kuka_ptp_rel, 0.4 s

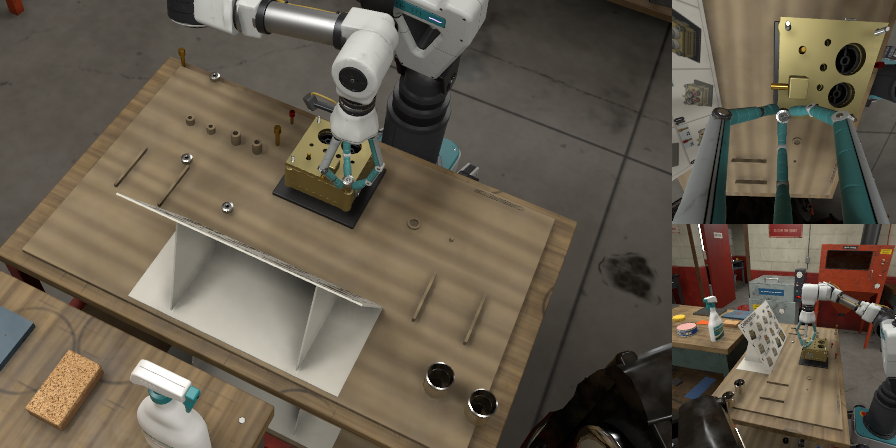R joints 122 19 -78 114 111 -99 -60, 513 57 125, 0 0 -100, -93 38 0, 18, tips 0 -15 199, 10 9 199, -17 6 200. Torso joints 154. Base. Camera 1302 418 1250, -51 -24 -83, -51 86 7

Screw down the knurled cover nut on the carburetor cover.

PTP_REL {A1 -1.50, A2 0.28, A3 1.67, A4 0.31, A5 -0.68, A6 -1.27, A7 -14.57}
GRIP(4.2)
SET_thumb({thumb_x 0.0, thumb_y 2.9, thumb_z -0.9})
SET_index({index_x -6.1, index_y -0.6, index_z -2.8})
SET_middle({middle_x 1.7, middle_y -3.7, middle_z -1.5})
